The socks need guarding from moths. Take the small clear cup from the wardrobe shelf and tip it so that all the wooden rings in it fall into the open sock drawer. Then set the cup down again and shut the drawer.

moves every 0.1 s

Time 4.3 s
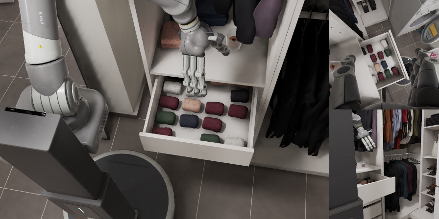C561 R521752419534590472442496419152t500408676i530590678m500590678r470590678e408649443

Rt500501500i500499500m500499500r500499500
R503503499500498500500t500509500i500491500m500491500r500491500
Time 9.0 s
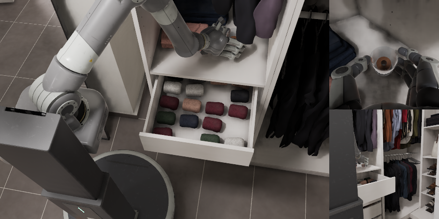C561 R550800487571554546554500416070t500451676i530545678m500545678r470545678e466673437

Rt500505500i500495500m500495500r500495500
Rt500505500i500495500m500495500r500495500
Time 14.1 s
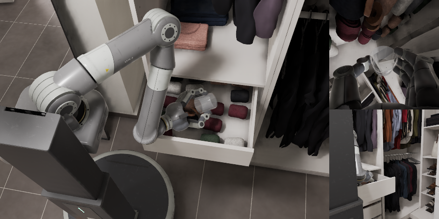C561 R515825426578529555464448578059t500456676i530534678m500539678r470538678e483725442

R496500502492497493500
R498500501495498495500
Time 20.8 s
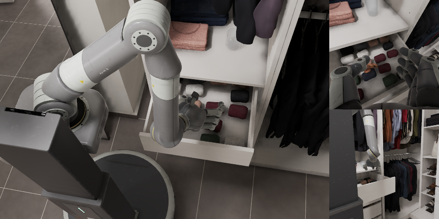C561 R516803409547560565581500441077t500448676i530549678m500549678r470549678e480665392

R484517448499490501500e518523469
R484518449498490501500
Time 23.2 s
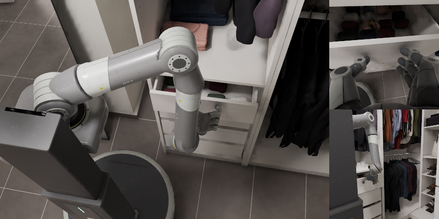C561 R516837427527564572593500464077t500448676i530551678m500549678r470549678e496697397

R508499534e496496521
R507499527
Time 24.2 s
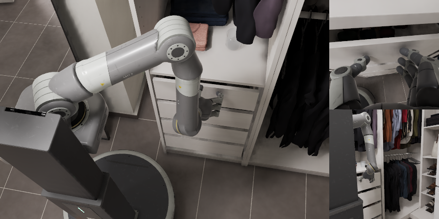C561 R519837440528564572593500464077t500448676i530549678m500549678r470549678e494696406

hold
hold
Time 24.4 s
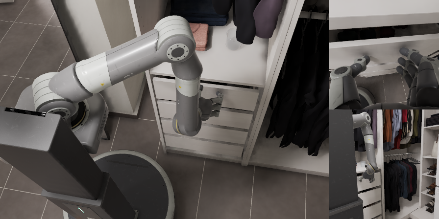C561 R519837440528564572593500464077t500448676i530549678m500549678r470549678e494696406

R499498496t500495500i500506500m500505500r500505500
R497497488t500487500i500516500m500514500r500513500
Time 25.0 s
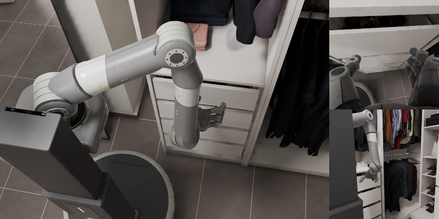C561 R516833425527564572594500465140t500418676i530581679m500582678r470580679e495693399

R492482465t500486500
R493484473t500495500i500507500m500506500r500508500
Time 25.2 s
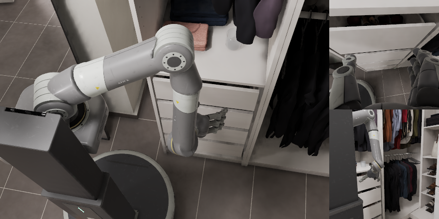C561 R514829417527564572594500465152t500409677i530587679m500586679r470587679e494690394

R496488482t500498499r500504499
R497493489r500503499
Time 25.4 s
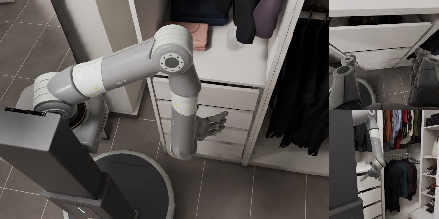C561 R513826414527564572594500465152t500408676i530591678m500590678r470590679e493687391

R499497494
R500499498
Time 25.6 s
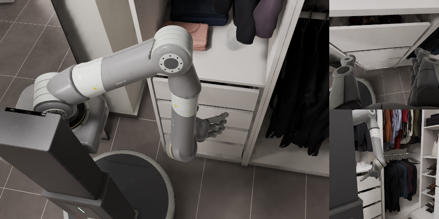C561 R513826412527564572594500465152t500408676i530591678m500591678r470590678e493687390

hold
hold
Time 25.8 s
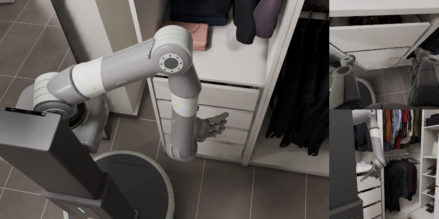C561 R513826413527564572594500465152t500407676i530591678m500591678r470590678e493687390

hold
hold
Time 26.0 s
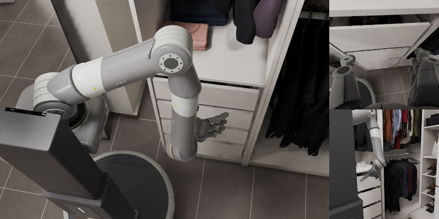C561 R513826413527564572594500465152t500407676i530591678m500591678r470590678e493687390

hold
hold
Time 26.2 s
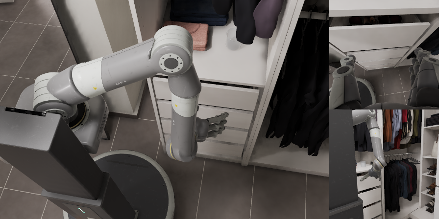C561 R513826413527564572594500465152t500407676i530591678m500591678r470590678e493687390

hold
hold
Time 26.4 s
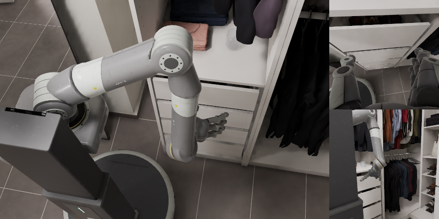C561 R513826413527564572594500465152t500407676i530591678m500591678r470590678e493687390

done
